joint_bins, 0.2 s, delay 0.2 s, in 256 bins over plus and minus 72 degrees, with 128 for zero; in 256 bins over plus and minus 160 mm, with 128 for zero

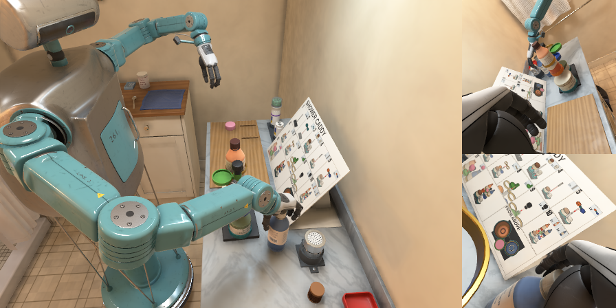R joints 83 43 -98 79 73 -38 19, 596 -225 126, 0 0 -100, 90 43 0, 74, tips 15 2 125, 21 91 126, 4 91 125. L joints 92 79 -75 114 111 -69 -25, 402 299 321, 0 0 -100, -50 87 1, 37, tips 15 -21 125, 21 -73 126, 4 -73 126. Torso joints 399. Base. Camera 448 -691 787, 2 76 -65, 100 -5 -3

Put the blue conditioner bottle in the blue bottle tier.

128 128 128 128 128 128 128 189 128 130 128 128 127 128 128 126 128 128 128 128 128 128 128 128 99 128 128 128 128 128 128 128 128 128 128 128 128 128
